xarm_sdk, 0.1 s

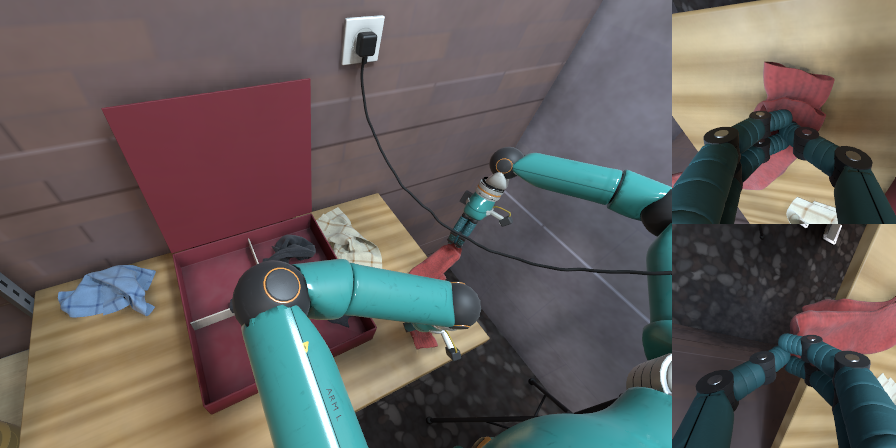R 548 -295 785, -12 28 -95, -38 87 31, 0, tips 0 -3 143, 12 3 144, -12 7 146. L 399 -82 761, 23 -20 -95, 15 97 -17, 0, tips 0 5 144, 12 -1 145, -12 -1 146. Base. Camera 224 278 1447, 56 -34 -75, -43 -90 8
right.set_servo_cartesian([547.6, -294.9, 784.5, 162.2, 0.3, -156.4])
right.set_gripper_position(0)
right.move_thumb(0.0, -3.4, 143.1)
right.move_index(11.5, 3.4, 144.3)
right.move_middle(-11.5, 6.9, 145.6)
left.set_servo_cartesian([399.3, -82.0, 760.8, -170.2, 15.0, 173.5])
left.set_gripper_position(0)
left.move_thumb(0.0, 4.8, 144.2)
left.move_index(11.5, -1.1, 145.3)
left.move_middle(-11.5, -1.4, 145.5)
base.move(0.0, 0.0, 0.0)

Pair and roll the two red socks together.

right.set_servo_cartesian([536.4, -290.5, 782.6, 162.8, 0.3, -159.3])
right.move_thumb(0.0, 2.1, 140.4)
right.move_index(11.5, 0.0, 142.7)
right.move_middle(-11.5, 0.7, 143.0)
left.set_servo_cartesian([399.4, -81.5, 759.2, -170.3, 15.0, 173.5])
left.move_thumb(0.0, -4.9, 139.2)
left.move_index(11.5, 6.0, 142.2)
left.move_middle(-11.5, 6.0, 142.3)
